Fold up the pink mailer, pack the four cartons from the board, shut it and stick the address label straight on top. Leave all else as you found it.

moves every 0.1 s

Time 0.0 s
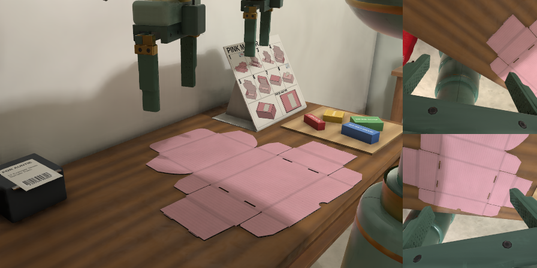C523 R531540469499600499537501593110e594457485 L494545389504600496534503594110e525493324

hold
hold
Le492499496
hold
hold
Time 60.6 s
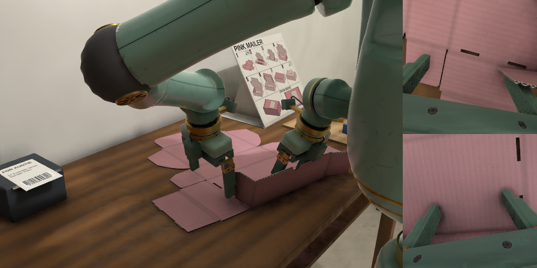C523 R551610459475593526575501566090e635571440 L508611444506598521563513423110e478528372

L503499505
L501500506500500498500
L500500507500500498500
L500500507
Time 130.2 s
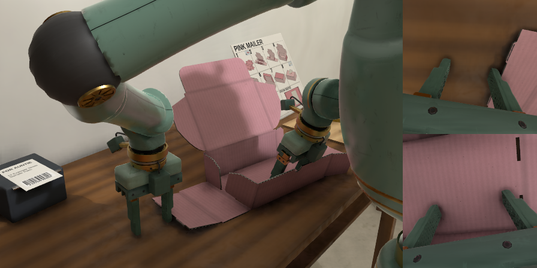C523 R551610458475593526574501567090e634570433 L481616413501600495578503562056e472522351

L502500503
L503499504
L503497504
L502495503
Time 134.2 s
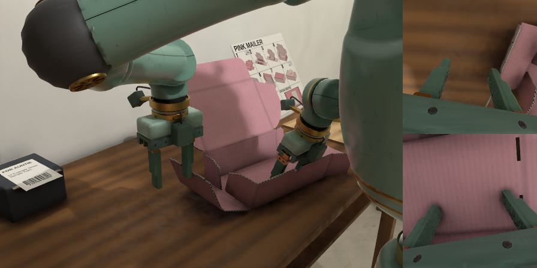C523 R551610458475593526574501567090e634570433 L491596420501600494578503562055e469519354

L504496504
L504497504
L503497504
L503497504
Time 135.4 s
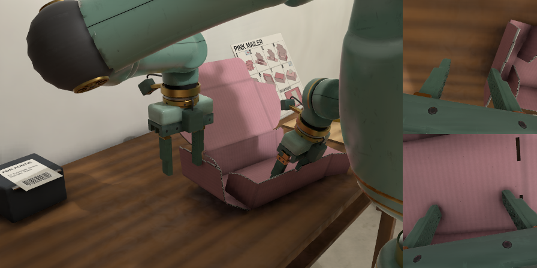C523 R551610458475593526574501567090e634570433 L496591424501600494579503562056e469520357

L504498505
L504498504
L504498504
L504498504
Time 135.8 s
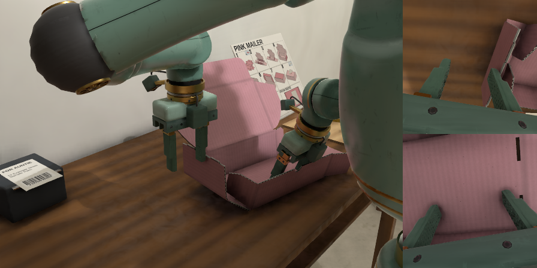C523 R551610458475593526574501567090e634570433 L498590425501600494578502562055e469521359

L504498504
L504498504
L504498504
L503499504
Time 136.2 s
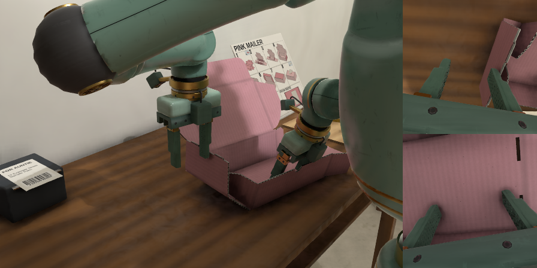C523 R551610458475593526574501567090e634570433 L499589427501600494578503562056e469522361

hold
L501500502
hold
hold
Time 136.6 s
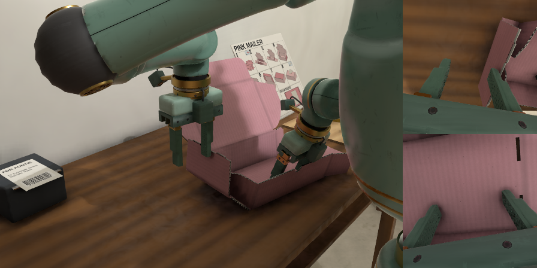C523 R551610458475593526574501567090e634570433 L500588427501600494578503562056e469522361

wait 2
L502500502
L504500504
L505500504
L504500504
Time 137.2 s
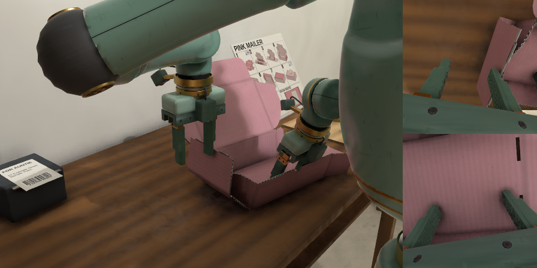C523 R551610458475593526574501567090e634570433 L501588428501600495578502562055e469523362

L504500504
L505500504
L505500504
L505500504
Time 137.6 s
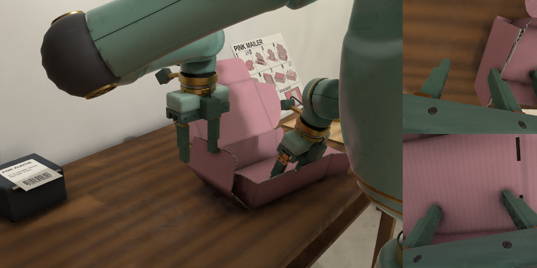C523 R551610458475593526574501567090e634570433 L503588429501600495578502562056e470524364

L504500504
L504500505
L504500505
L504500505
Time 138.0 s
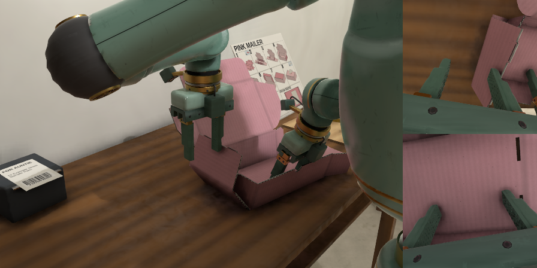C523 R551610458475593526574501567090e634570433 L505587431501600494578502562056e470526367

L504500504
L504500504
L504500505
L505500505
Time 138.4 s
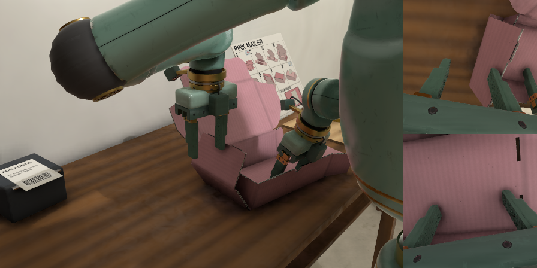C523 R551610458475593526574501567090e634570433 L507587432501600494578502562056e470527369

L504500504
L504500504
L504500504
L504501505
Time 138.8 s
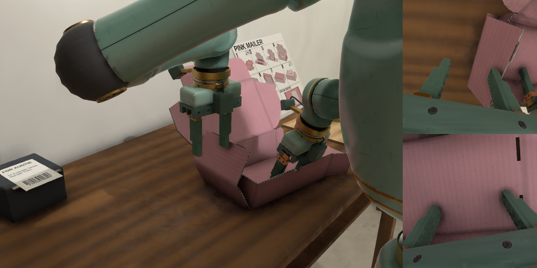C523 R551610458475593526574501567090e634570433 L509586434501600494578502562056e471528371

L504501504
L504501504
L504501505
L504501505
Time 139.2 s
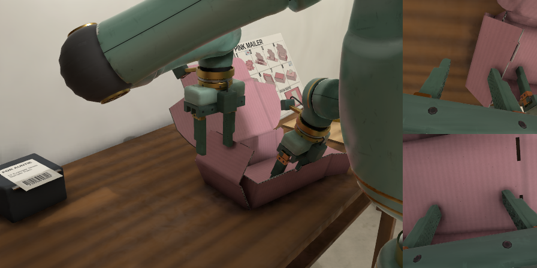C523 R551610458475593526574501567090e634570433 L511587435501600494578502562056e471529373

L504501505
L504502505
L504502505
L504502504
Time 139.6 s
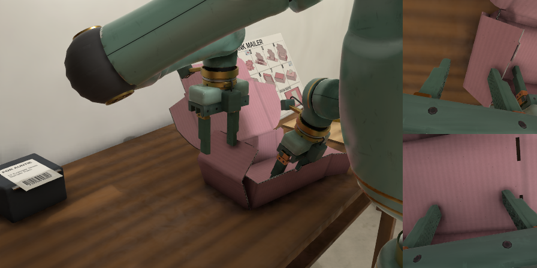C523 R551610458475593526574501567090e634570433 L513587437501600494578502562056e472530376

L504502504
L504502504
L504503504
L504503504
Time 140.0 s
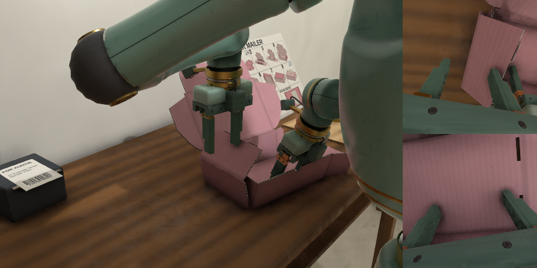C523 R551610458475593526574501567090e634570433 L515587438501600495578502562056e473531378

L504503504
L504503504
L504503504
L504503504
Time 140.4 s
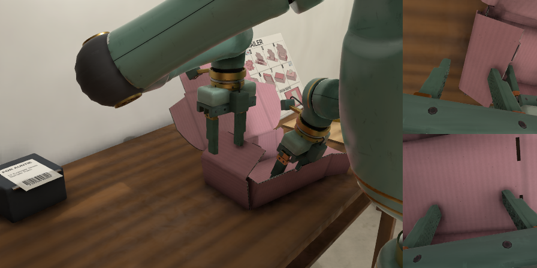C523 R551610458475593526574501567090e634570433 L517588440501600495578502562056e474532380

L503504504
L503505503
L502506503
L502506503
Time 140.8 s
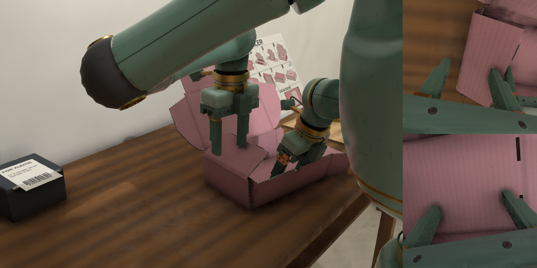C523 R551610458475593526574501567090e634570433 L519590441501600495578502562056e475534381

L502506503
L502506503
L502506502
L501506502
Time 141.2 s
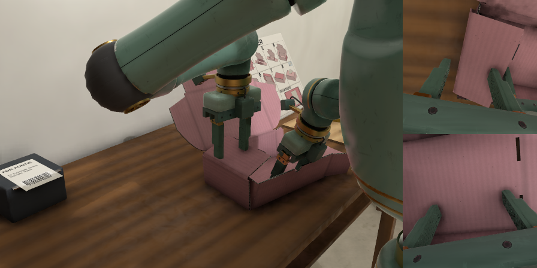C523 R551610458475593526574501567090e634570433 L520592442501600495578502562056e476535382

L501506502
hold
L500502501
hold
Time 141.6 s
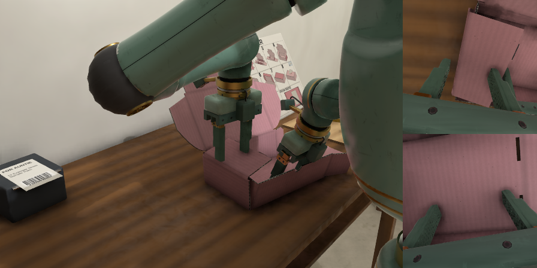C523 R551610458475593526574501567090e634570433 L520593442501600495578502562056e476536382

hold
hold
L499503500
L499506500
L499507501
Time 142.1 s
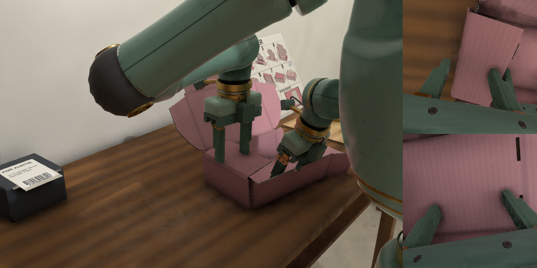C523 R551610458475593526574501567090e634570433 L520595442501600495578502562056e477536382

L499507501
L499507501
L499507500
L500507500
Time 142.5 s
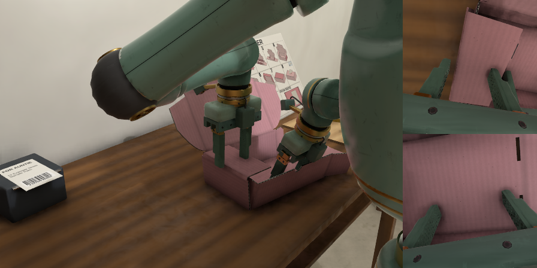C523 R551610458475593526574501567090e634570433 L520597442501600495578502562056e477538382

L500507500
L500507501
L500507501
L499508500
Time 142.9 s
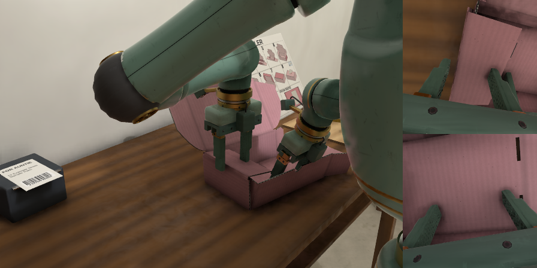C523 R551610458475593526574501567090e634570433 L520599443502600495578502562056e478538382

L499510500499500501492
L499511500
L497500500499500500500
hold
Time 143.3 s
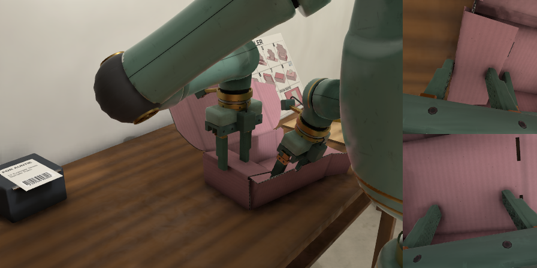C523 R551610458475593526574501567090e634570433 L521598443503600496578500562048e478539381

hold
L499502500
hold
hold
L498502499501500498503
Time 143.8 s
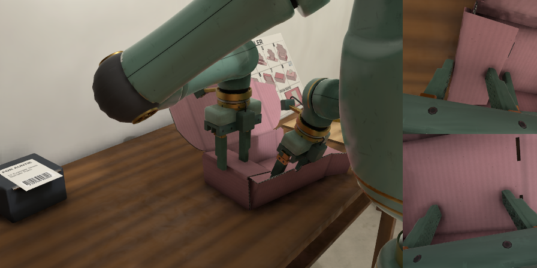C523 R551610458475593526574501567090e634570433 L521599443503600495578501562048e478539381

L498502499504500495500
L498502499507500492500
L498501499507500490500
L498501500507500490503
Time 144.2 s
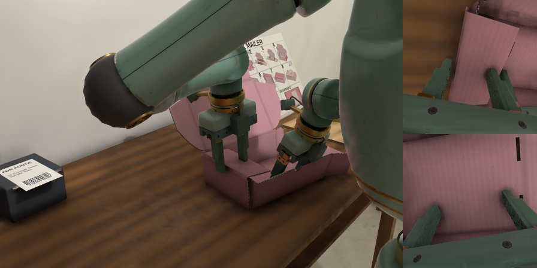C523 R551610458475593526574501567090e634570433 L520599442513599504578488562051e477537374

L499501501508500490500
L500501502508500491500
L502500503507500492500
L503500504505500493497
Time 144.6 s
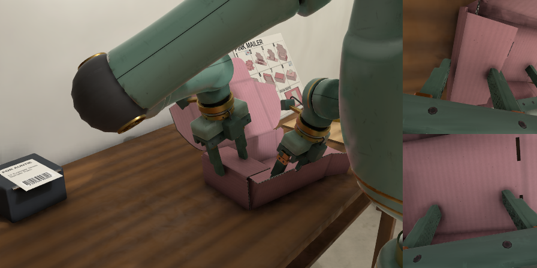C523 R551610458475593526574501567090e634570433 L521598443526596514575471559054e476536366

L504501504503500495500
L503501503
L502501502501500499500
hold
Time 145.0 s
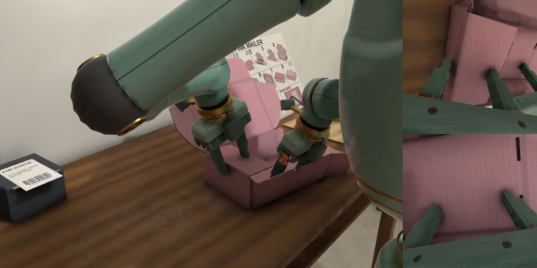C523 R551610458475593526574501567090e634570433 L522598444530594517574466558052e476536365

hold
L500501501499500500503
L500503501498500502500
L501504502497500504494
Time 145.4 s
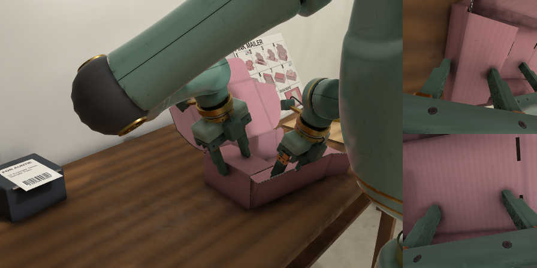C523 R551610458475593526574501567090e634570433 L522599444529594516574467559055e476536366

L501505501495500506500
L500505501495500506493
L500505501495500506500
L500505501495500506500
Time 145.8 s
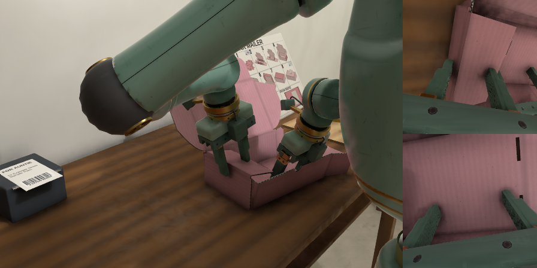C523 R551610458475593526574501567090e634570433 L522600444521597510576477560048e477538370

L499506501495500506500
L499507501495500506500
L498507500495500507493
L498507500496500506500
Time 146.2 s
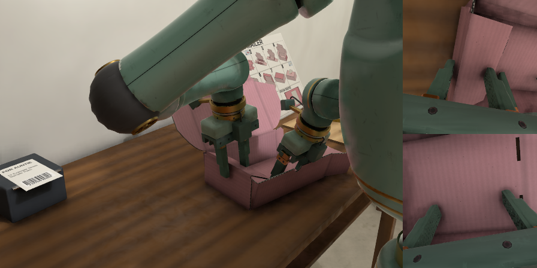C523 R551610458475593526574501567090e634570433 L522602444512599503578489562044e479540376

L498509500496500505500
L498511499496500504500
L499501501500500499500
hold
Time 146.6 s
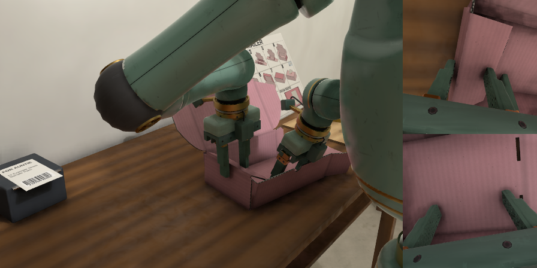C523 R551610458475593526574501567090e634570433 L522602444509600501578492562043e479540377

hold
hold
hold
hold
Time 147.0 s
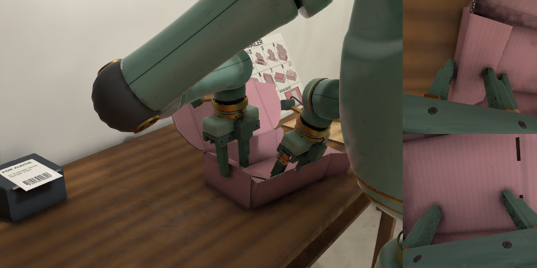C523 R551610458475593526574501567090e634570433 L522602444510599501578491562043e479540377

L499497501500500501506
L499492501499500502509
L498490501498500503500
L498491500497500503504
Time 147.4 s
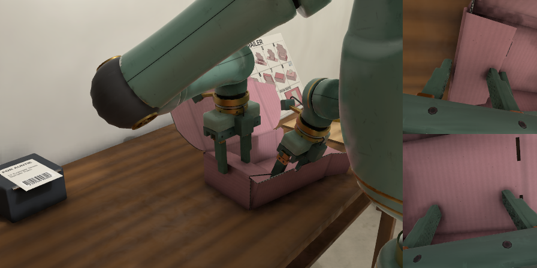C523 R551610458475593526574501567090e634570433 L521600444508600500578494562052e478539378

L497491500497500504500
L497491499497500504504
L497490499498500503500
L496490498498500502504
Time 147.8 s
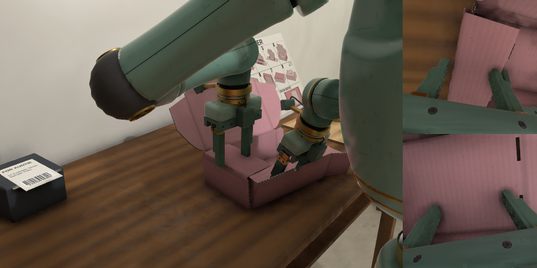C523 R551610458475593526574501567090e634570433 L521596443503600497578500562060e477537381

L495490498498500502500
L496489498498500502500
L496488498
L496488498
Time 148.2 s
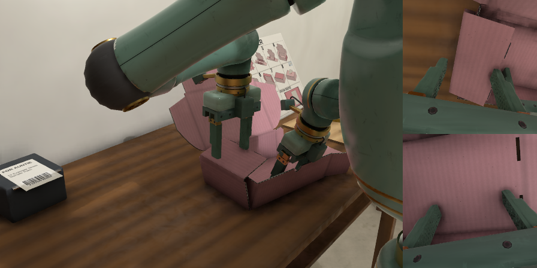C523 R551610458475593526574501567090e634570433 L519591442500600495578503562064e475534382

L496488498
L496488498500500500503
L496487498
L497486499499500500496
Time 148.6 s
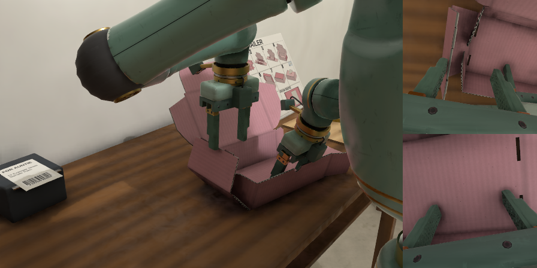C523 R551610458475593526574501567090e634570433 L518585441500600495578503562064e473531382

L497487499
L498488499
L498492499500500499506
hold
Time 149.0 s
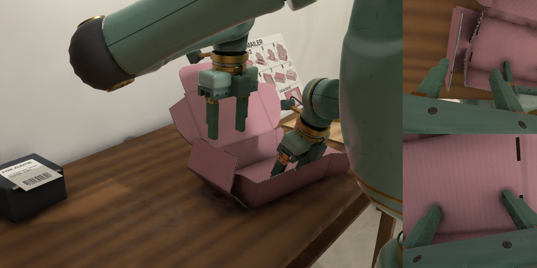C523 R551610458475593526574501567090e634570433 L517580440500600494578503562060e471527382

hold
L500501501
hold
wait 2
R502501502499503499497e499499501
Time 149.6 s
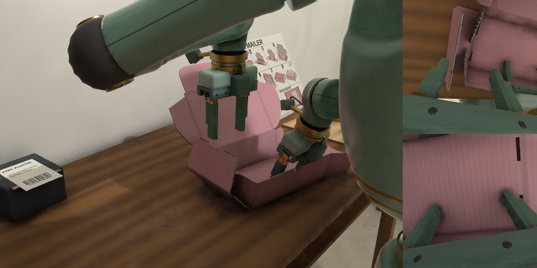C523 R551610458475593526574501567090e634570433 L517580440500600494578503562060e471527382

R502488504498506499490e497499504
R503477507497506500500e495499506
R503472508496505500490e495498508
R504473509495503500500e494498505
